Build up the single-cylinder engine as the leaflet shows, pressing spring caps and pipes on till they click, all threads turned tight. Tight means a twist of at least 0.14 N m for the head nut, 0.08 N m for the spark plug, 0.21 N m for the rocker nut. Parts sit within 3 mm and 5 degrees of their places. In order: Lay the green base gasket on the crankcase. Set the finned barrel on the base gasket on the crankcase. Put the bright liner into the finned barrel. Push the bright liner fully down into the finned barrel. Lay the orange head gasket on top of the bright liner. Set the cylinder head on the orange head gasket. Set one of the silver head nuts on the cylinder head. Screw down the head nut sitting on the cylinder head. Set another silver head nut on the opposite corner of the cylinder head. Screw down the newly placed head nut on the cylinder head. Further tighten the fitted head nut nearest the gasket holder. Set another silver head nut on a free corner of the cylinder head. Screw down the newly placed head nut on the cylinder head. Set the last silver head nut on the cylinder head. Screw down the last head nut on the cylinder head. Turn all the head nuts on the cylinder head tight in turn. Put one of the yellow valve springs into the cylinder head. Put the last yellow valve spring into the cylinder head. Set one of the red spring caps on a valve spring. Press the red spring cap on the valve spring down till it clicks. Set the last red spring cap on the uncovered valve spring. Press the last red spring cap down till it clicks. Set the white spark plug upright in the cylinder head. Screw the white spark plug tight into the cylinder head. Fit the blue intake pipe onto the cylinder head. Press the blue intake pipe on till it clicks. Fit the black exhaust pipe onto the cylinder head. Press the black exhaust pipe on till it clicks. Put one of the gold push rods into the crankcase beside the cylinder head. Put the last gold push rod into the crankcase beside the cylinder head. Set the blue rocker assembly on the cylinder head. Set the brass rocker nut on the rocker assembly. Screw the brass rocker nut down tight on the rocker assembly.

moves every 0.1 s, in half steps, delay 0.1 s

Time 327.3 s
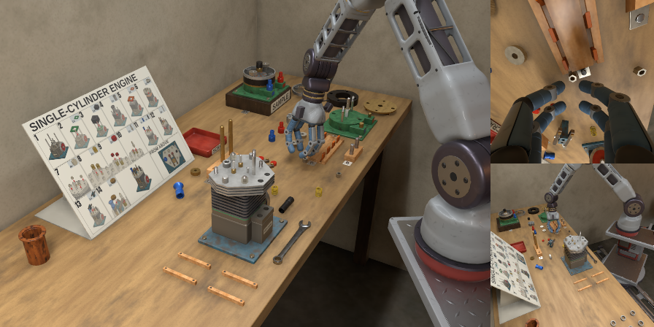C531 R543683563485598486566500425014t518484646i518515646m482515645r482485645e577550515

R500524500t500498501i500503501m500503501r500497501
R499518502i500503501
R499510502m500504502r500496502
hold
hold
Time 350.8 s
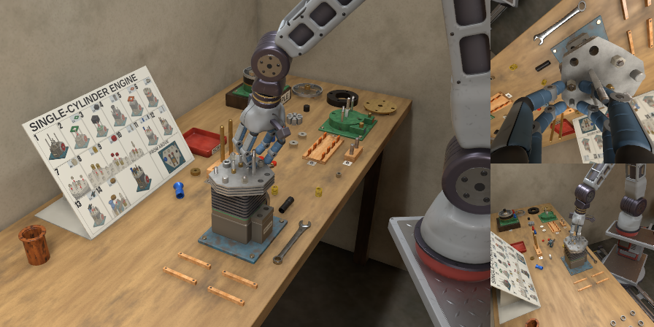C531 R509644493490598518413500450016t518484647i518516647m482514647r482484647e580520455

R506500499510530507500t500503499i500496499m500496499r500504499
R506500499513548506500t500507497i500490496m500490496r500510496
R507500497514564507500t500512494i500484492m500483492r500516492
R510500500510576507500t500513494i500484492m500479489r500516492
R513502502492590504500i500489495m500474488r500510495
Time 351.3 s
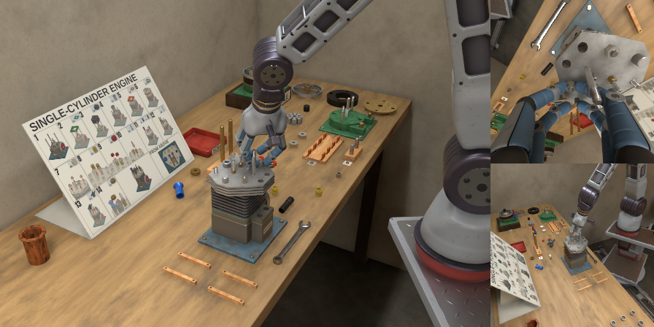C531 R510644493496595531400498493008t518485647i518509644m482520649r482500640e579520452

R517506504472602505500i500492497m500472488
R524510504460610509500i500494498m500468487r500500501
R528514505459612513500i500492496r500499501
R524514497469614513500m500467488
R517508493483616510500t499507497i500485493r500503498
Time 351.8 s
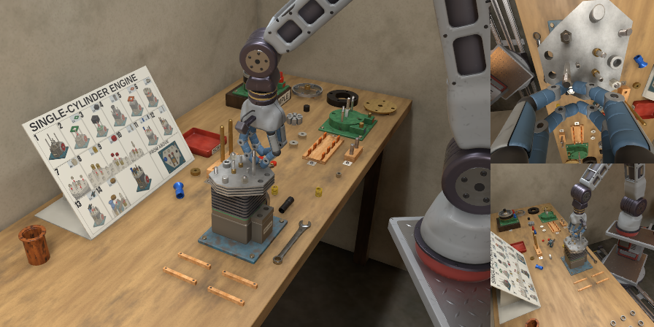C531 R514645491502600503436498577004t519490645i518510644m482508645r482498641e578521458

R515506489494618505500
R514504487497610501500
R510504490498570499500
R509504494499528497500
R509504497499506497500
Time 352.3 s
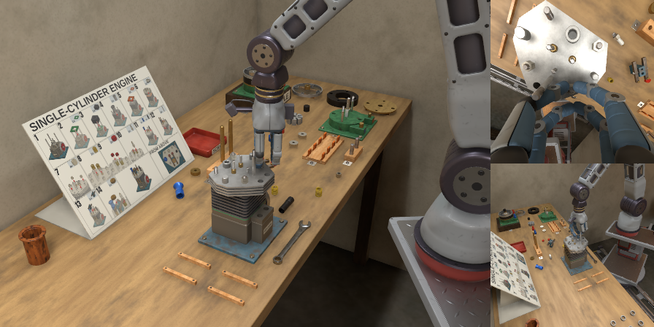C531 R514645489499600500503500600004t519489645i518509644m482507645r482497641e579521457

hold
Rt500506498i500489495m500490495r500505498
R507504497499500497500t500502499i500496498m500496498r500502499
R508504498499498497500t500499500i500500501m500501500r500499500
R507504497499494497500i500501500
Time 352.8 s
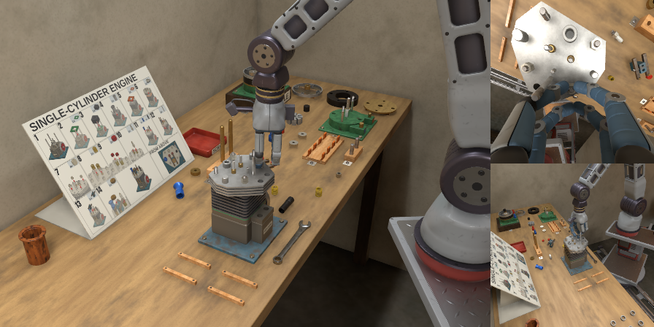C531 R515645489499600501503499600006t519488645i518511644m482508645r482497641e579521457

R506504499499492497500t500499500m500501500r500499500
Ri500499499r500499500
Rt500497500i500500499m500502500r500497500
hold
hold
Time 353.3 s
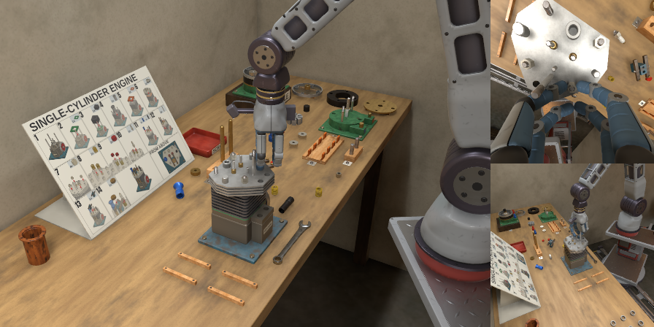C531 R515646489501600500499500600014t519485646i518515645m482511645r482494641e579521457

R501500503500474500500i500499499
R500500507500444500500t500501500
R496500512498412499500
R491500516501390498500i500498499
R485498514506380495500
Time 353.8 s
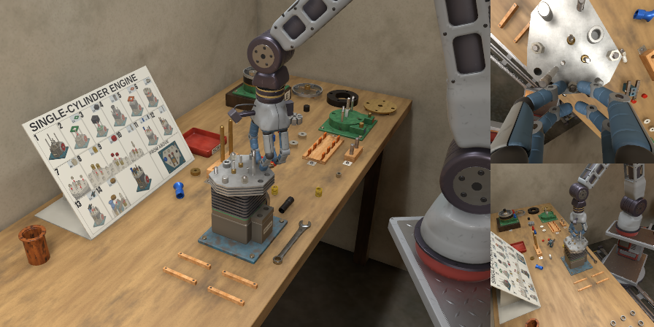C531 R515646491501600500445500584014t519485646i518515644m482511645r482493641e578521459

R486496510511386491500
R489498505508426491500
Ri500499500
R500500500500496500500
hold
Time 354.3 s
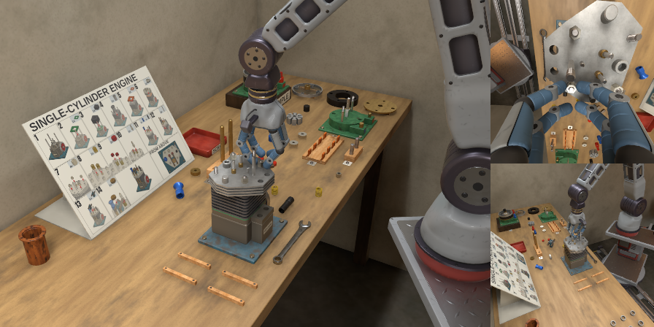C531 R513645493504600506410501543013t519485646i518514644m482511645r482493641e576522458

R500500500500500500500
Rt499500501i500505502m500501501r500491505
R500500500500504500500t499503501r500494505
R502500501499514502500
R506502499495534504500t500501499i500499500m500499500r500499501
R507502497494558505500t500506497i500490497m500491496r500507497
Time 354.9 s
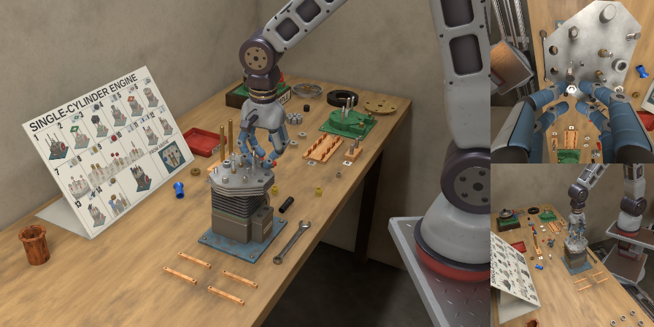C531 R513645493504600506413500549017t518486647i518518646m482513646r482486646e576522458

R510502492494586505500t500511495i500483494m500484493r500514494
R511500488495610507500t500513495i500482493m500483492r500516493
R509500484497620505500t500512495i500484494m500487495r500513495
R504500483499614502500t500512495m500488495r500512495
R502500489500574500500
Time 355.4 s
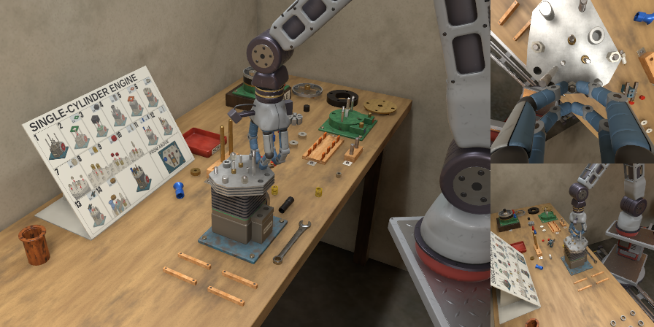C531 R515646490501600500481500598008t518488646i518512645m482504643r482493644e579521458

R501500496500530500500i500484493
Rt501510496i500487495m500491496r500510496
Rt501506498i500493498m500497499r500504499
Rt500503499i500496499m500499500r500501500
R500500500500496500500t500501500i500498500
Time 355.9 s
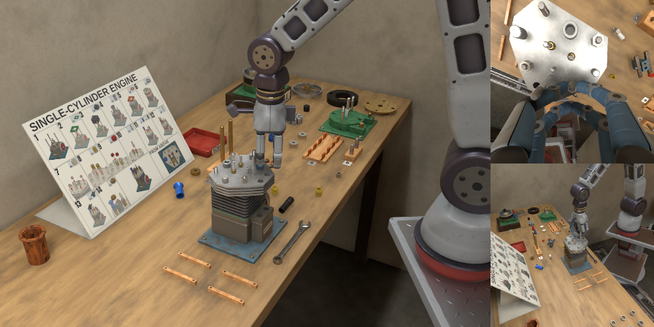C531 R515646489501600500504500600009t518488646i518513645m482505644r482492645e579521457

R499500502500488500500t499500499i500500499m500499499r500500499
R499500504500466500500i500500499m500500499
R499500509500442500500t500499499i500500499r500500499
R495500514500412500500t500499500i500501500m500501500r500499500
R493500514501390498500t500497500i500502500m500503500r500497500
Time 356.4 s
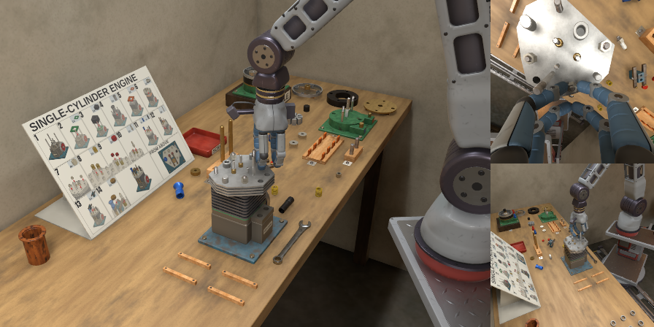C531 R515646491501600500464500593013t518486646i518515645m482506644r482491644e578521458

R488500514506380495500t500497500i500503500
R486498510511386491500i500502500
R489498505507426493500m500507501r500496501
R496498502502470497500t500499501i500500501m500508502r500495502
Ri500501501m500508502r500495502
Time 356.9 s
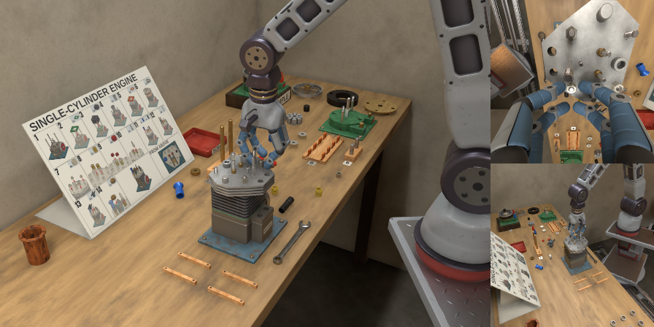C531 R513645493504600506410501543018t518483646i518517645m482512644r482486645e576522458

Rm500506502r500496502
Rt501501500i500500501m500501501r500500501
R501500498500506500500t501505500i500496500m500497501r500504500
R503502499499514502500r500505500
R506502499496534502500t500504500i500495500m500496500
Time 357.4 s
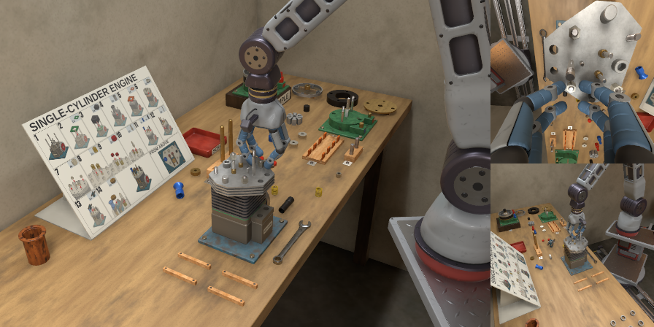C531 R513645493504600506411501547014t519486647i518515646m482514647r482486646e576522458

R508502496494558505500t500503498i500495498m500495498r500505498
R508502491494586505500t500508496i500489495m500489495r500511495
R511500488495608507500t500512494i500483492m500483492r500517492
R509500484497620505500t500513495i500483492r500515493
R506498485501616503500i500483493m500488495
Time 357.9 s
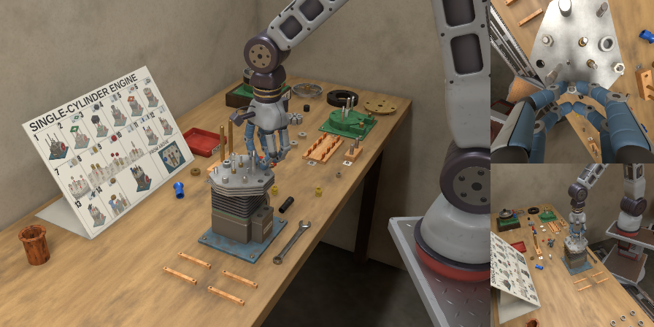C531 R515646490501600500471500596008t519488645i518512645m482506643r482495643e579521458

R502500489500576500500
hold
Ri500482492
R500498500500500500500
hold
hold
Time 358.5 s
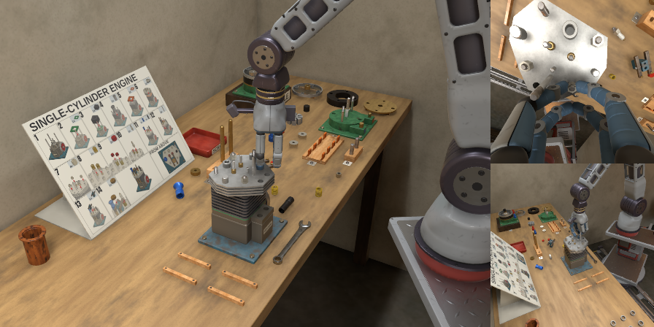C531 R515646489501600500504500600008t519488646i518512646m482506644r482495643e579521457

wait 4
R501498498
hold
hold
R502498501500496500500t500508496i500487494m500492496r500508496
R501498503500486500500t500503499i500495499m500497499r500503499
R499498504500466500500t500499500i500501500m500501500r500499500
R499498509500442500500
R496500512500412500500t500499500m500501500r500499500
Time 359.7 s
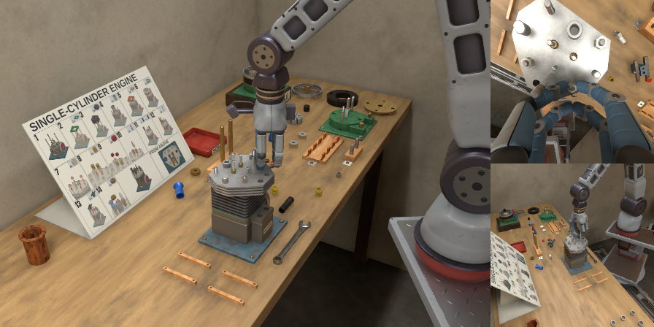C531 R515645490501600500481500598011t519487646i518514646m482507644r482493644e579521458

R493500514500390500500t500499500i500500499m500501500
R488498514506380495500t500497500i500502500m500503500r500497500
R485498511511386491500t500494500i500505500m500507501r500493501
R489500505508426491500t500494500m500509502r500491502
R496500502t500497500i500503500m500508502r500492502
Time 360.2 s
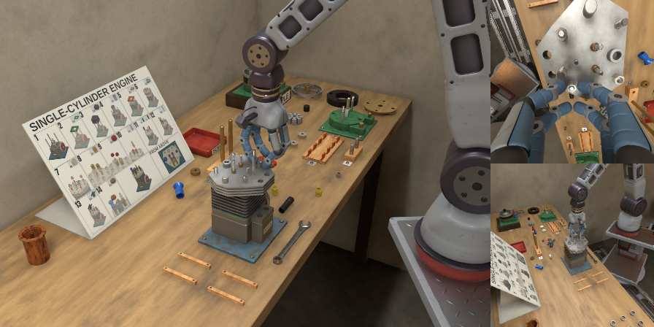C531 R513645493504600506411501545021t519481646i518518646m482513645r482487645e576522458

R500500500500496500500r500494502
R500500500m500503501
hold
Rt500501500i500499500m500499500r500501500
R500500500500504500500t500505500i500496500m500496500r500505500
R503500499499512502500
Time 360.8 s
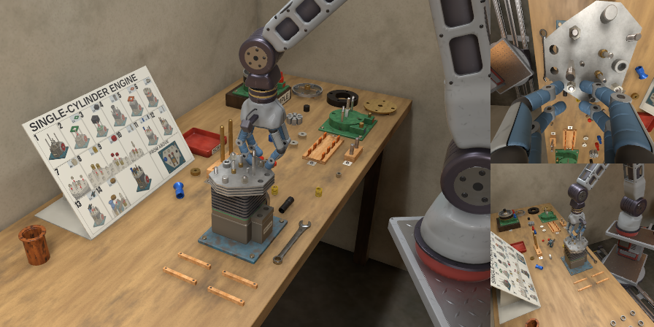C531 R513645493504600506410501544020t519482646i518518646m482517646r482483646e576522458

R506500499495534504500t500505500i500496500m500496500
R508500496494558505500t500504500i500496500m500497500r500503500
R510502492494586505500t500503499i500496499m500495499r500505499
R511502488495610507500t500508497i500490496m500489496r500511496
R509502484497622505500t500512494i500484492m500484492r500517492
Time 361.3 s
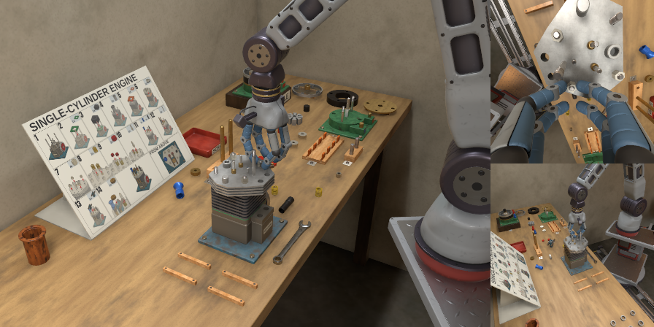C531 R515645491501600501451500587011t519486646i518513646m482510645r482491645e578521458

R504500483499616502500t500512494i500482492m500485492r500515492
R504500488500574500500t500512495i500481492m500487494r500513494
R501498496500528500500
R501498498t500510496i500485494m500491496r500510496
Rt500511496i500483493m500489495r500511495
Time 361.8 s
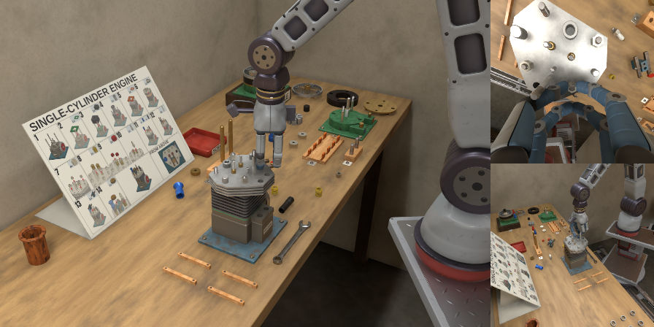C531 R515645489501600500504500600008t519488646i518512646m482506644r482495644e579521457

R501500498500500500500t500507498i500489496m500494498r500506498
R500500500t500508497i500486495m500492497r500508497
R500500500500498500500t500504498i500493497m500496498r500504498
R502500501500492500500t500500499i500499500m500500499r500500499
R501500503500476500500i500501500
R500500507500454500500t500499500m500501500r500499500
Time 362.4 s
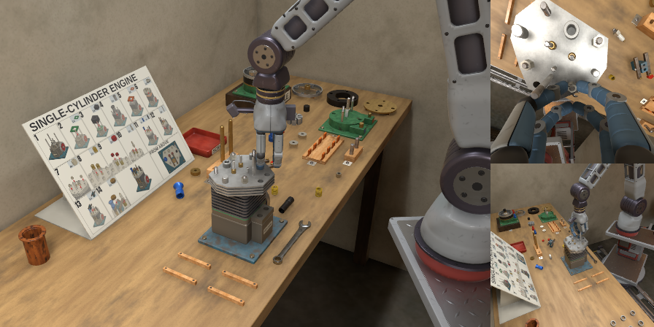C531 R515645489501600500492500600011t519487646i518514647m482507644r482493644e579521457

R498500511500428500500t500499500i500500499
R494500515500400500500t500499500i500500499m500501500r500499500
R490500515502384497500t500495500i500504499m500505500r500495500
R486498513508378491500t500494500i500505500m500508501r500491501
R487498508511404491500i500504501m500509502r500491502
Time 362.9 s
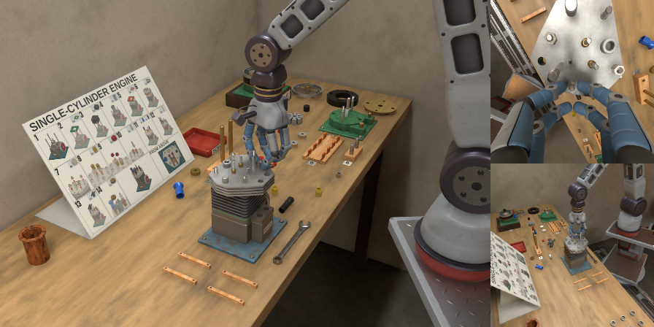C531 R513645493503600504416500554021t519481646i518518646m482513644r482487645e577522459

R493500503506450495500t500498500m500507502r500493502
Rr500495502
Rm500503501r500497501
hold
R500500500500504500500t500502501i500497500m500498501r500503500
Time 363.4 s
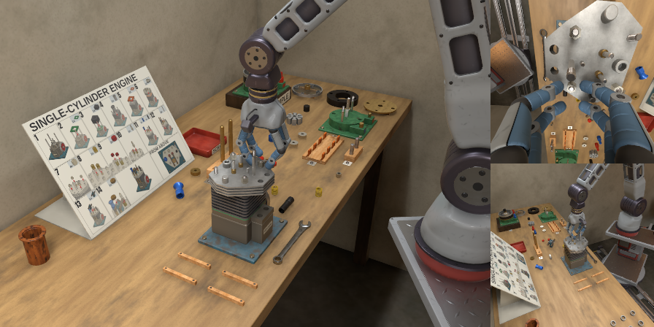C531 R513645493504600506410501543023t519480646i518519647m482519646r482481647e576522458

R500500500500508500500t500504500i500495500m500496500r500505500
R503500499498522503500t500504500i500495500m500495500
R507500497494544505500t500505500i500495500m500495500r500504500
R509500494493572507500t500501499i500498499m500498499r500502499
R510502490494600505500t500506498i500492497m500492497r500509497
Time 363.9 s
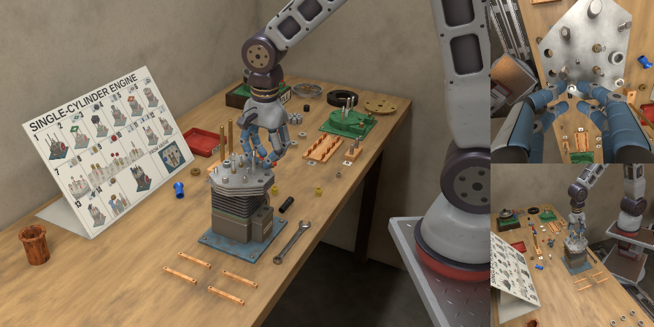C531 R514645492502600502427500569012t519485647i518513647m482513647r482487647e577522459

R510502485497616505500t500501499i500498499m500498499r500502499
R507500483498622503500t500507498i500491497m500492497r500508497
R505500486499596502500t500511496i500484494m500487495r500512495
R503500492500550500500t500513495i500480491m500484493r500516493
Rr500513494
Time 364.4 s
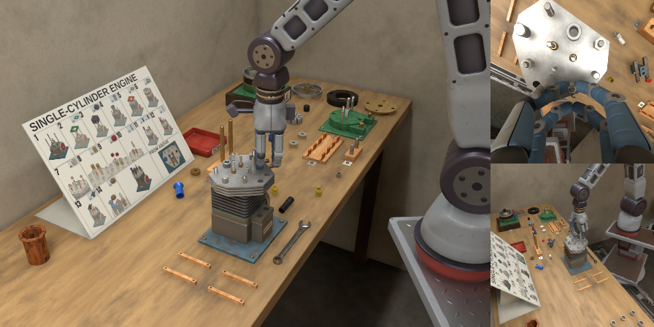C531 R515645489500600500504500600007t519488645i518511646m482506644r482494644e579521457

hold
hold
R503500499498494499500t500506498i500490496m500494497r500506497
R502500501498486499500t499500500i500499500m500499500r500501500
R502500504501466498500t500499500i500501500m500501500r500499500
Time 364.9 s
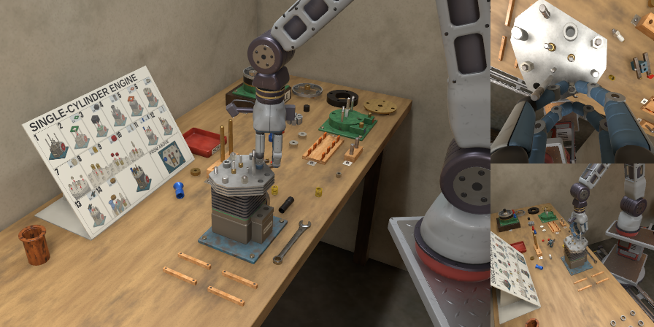C531 R515645489500600500498500600009t519487646i518512646m482507644r482494644e579521458

R502500508501442498500
R498500513500412500500t500500499i500501500m500501500r500499500
R491500516501388498500t500499500m500501500
R488500514506378495500t500496500i500504500m500504500r500496500
R486498510510386490500t500495500
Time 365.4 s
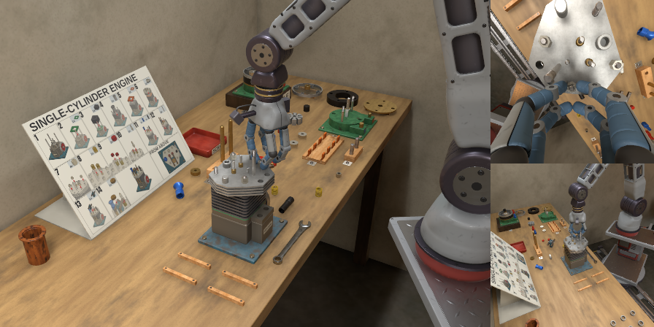C531 R514645492501600502428500570013t519485646i518514646m482508644r482492644e577522459

R491498506508426491500
Rt500499500i500502500m500505501r500494501
Ri500502500m500506502r500493502
Rt500500501m500506502
Ri500499500m500502502r500498502
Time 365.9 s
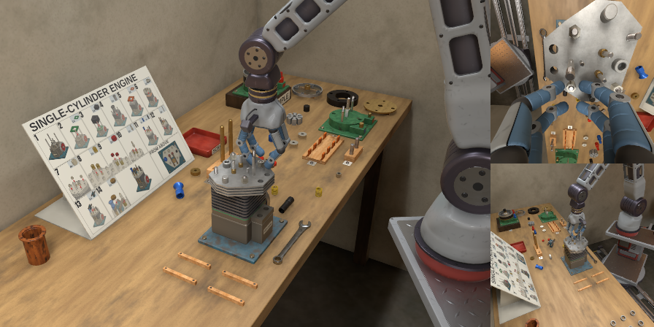C531 R513645493504600507410501543021t519481646i518518646m482516646r482483646e576522458

R500500500499504502500t500503501i500496500m500497501r500503501
R501500498499512502500t500505500
R504502498495534504500t500505500i500496500m500496500r500504500
R508502496492558504500t500502499m500497499r500503499
R510502492493586507500t500506497i500492497m500492496r500508496
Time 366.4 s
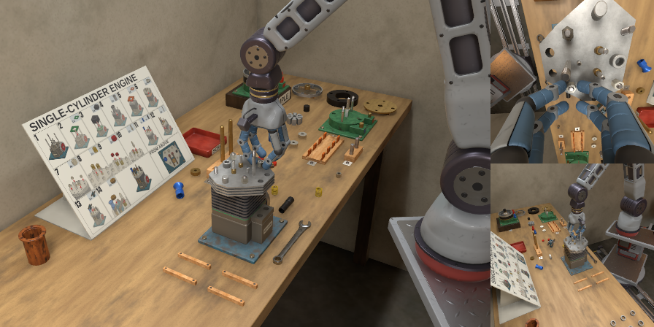C531 R514645493503600503422500563013t519485647i518514646m482513647r482487647e577522459

R511502488495608507500t500510495i500486494m500486493r500514493
R509500484498620503500t500512495i500483492m500484492r500517492
R504500483499616502500i500483492m500487494
R504498488500576500500t500511496m500488495
R501498496500530500500
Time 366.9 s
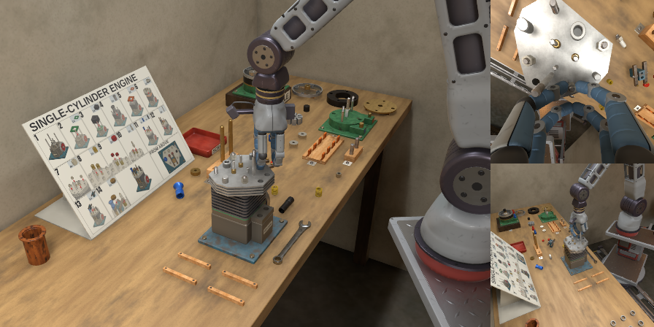C531 R515646489501600500502500600008t519488645i518512645m482506643r482494643e579521458

Rt500509496i500486494m500491496r500509496
Rt500505498i500492497m500497499r500504499
Rt500502499i500495498m500499500r500501500
R500500500500494500500t500501500i500498500m500499500r500501500
R502500501500486500500t500501500i500499500m500499500r500500499
R499500504500466500500t500500499i500500499m500500499r500500499
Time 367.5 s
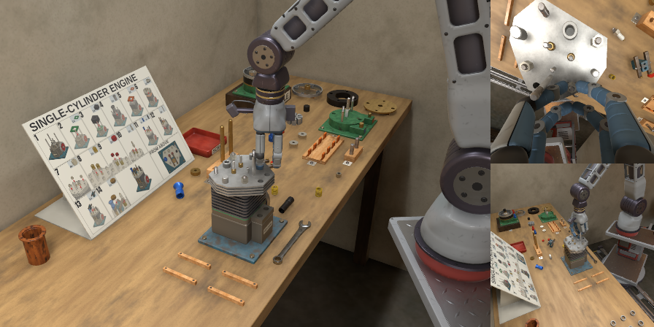C531 R515646489501600500502500600010t519487646i518513646m482506644r482493644e579521458

R499500509500442500500t500499499i500500499r500500499
R496500512500414500500i500500499m500501499r500499499
R493500514501390498500t500497500i500502500m500503500r500498500
R488500514506380495500t500496500i500503499m500503500r500497500
R485498511511386491500
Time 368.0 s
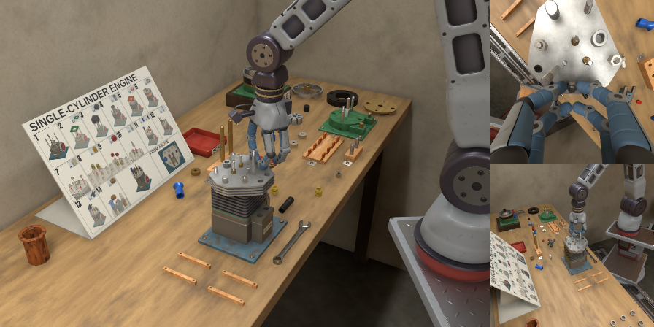C531 R514646492501600501436500577014t519485645i518515646m482508643r482491643e577522459

R491498506507426493500i500502500m500504501r500496501
R496500502502470497500t500499501i500502501m500507502r500494502
Rm500507502r500493502
Ri500501501m500506502r500494502
R500500500500502500500m500501502r500498502
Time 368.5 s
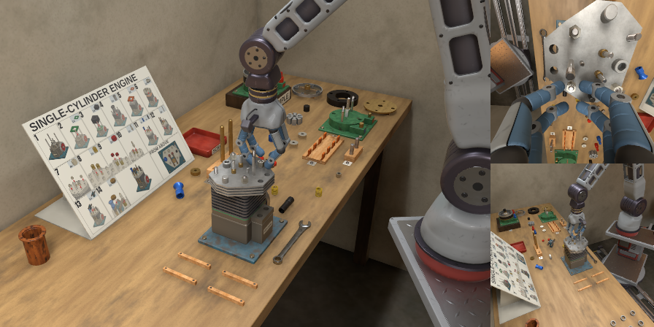C531 R513645493503600506409501542021t519481646i518518646m482515645r482484645e576522458

R501500498500506500500t500504500i500497500m500498501r500502501
R503500499499514502500i500496500m500496500
R504500498496534502500t500504500m500496500r500505500
R508500496494556505500t500504500i500496500
R510502492493586507500t500501500i500499500m500498500r500502500
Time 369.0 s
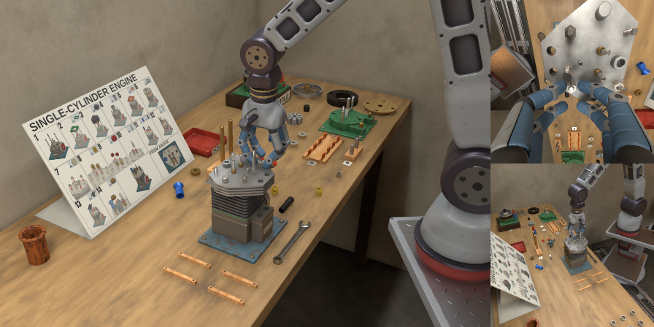C531 R514645493503600503422500563013t519485646i518515646m482513647r482487647e577522459

R511500488495610507500t500505498i500493498m500492497r500507497
R509502484498622503500t500510495i500487494m500486493r500513493
R505500482499616502500t500513494i500483492m500483491r500517491
R504500488500574500500i500483492m500488494r500512494
R503498495500528500500i500482492m500488495r500512495
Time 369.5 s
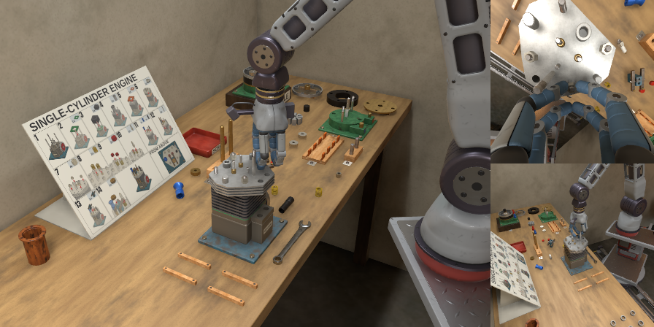C531 R515646489500600500502500600008t519488645i518513645m482505643r482494643e579521457

hold
hold
R502500501500494500500t500506498i500491496m500494497r500506497
R502500501500486500500t500501500i500500501m500500499r500500499
R502500504500466500500t500499500i500501500m500501500
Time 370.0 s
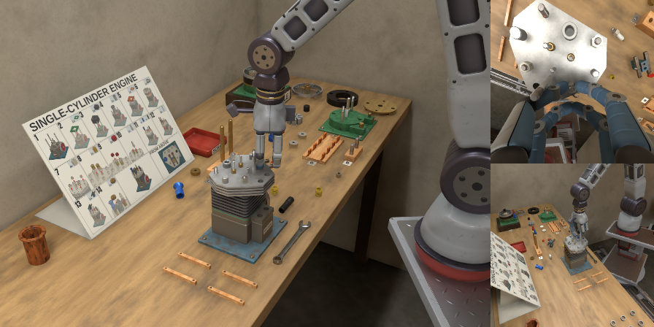C531 R515646489500600500502500600009t519488645i518512645m482505644r482494644e579521457

R500500507498440499500i500501500r500499500
R496500512499412497500t500499499i500501499m500501500
R493500517501390498500r500499500
R490498515506380495500t500497500i500503500m500503500r500497500
R485498511511386491500t500497500
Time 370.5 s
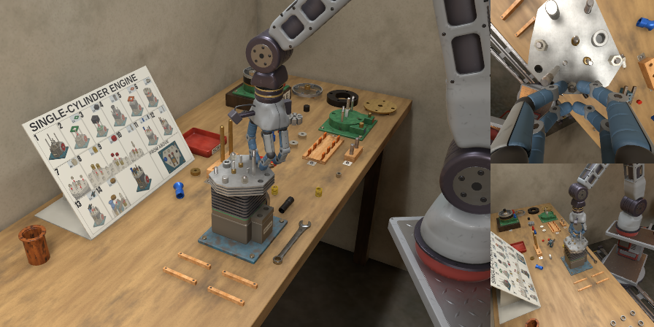C531 R514646492501600501437500577013t519486645i518515645m482507644r482492643e577522459

R489498505509426494500i500501500
R496500502504470498500i500501500m500506501r500495501
Rt499499501i500502501m500507502r500494502
Rt499498501m500508502r500493502
Rt499499501i500500501m500502502r500497502
